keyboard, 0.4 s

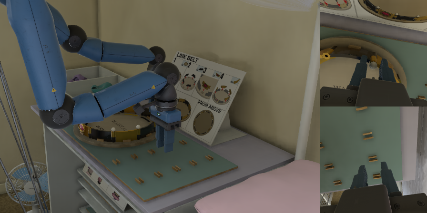R 25 536 1114, 0 100 0, 56 0 -83, 30. L -8 573 1516, 0 100 1, 56 0 -83, 27. Base. Camera 648, 1 34 94, 100 -2 0

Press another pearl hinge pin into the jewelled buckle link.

L> a1 r4 z3
